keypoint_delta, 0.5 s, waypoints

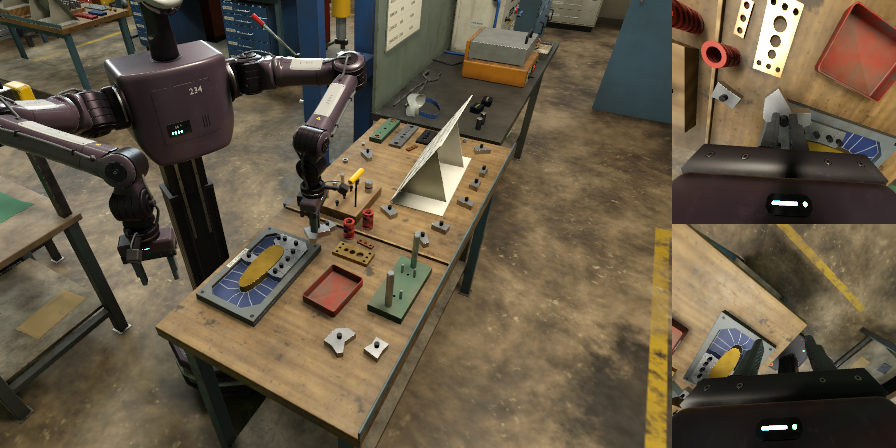R -420 744 729, 1 100 0, -97 1 -24, 59. L -77 852 1032, 0 100 -1, -26 -1 -97, 12. Base. Camera 1826, -1 63 77, 100 2 0

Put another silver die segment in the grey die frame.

R499501500 L356512541512500513486500489 B500500500
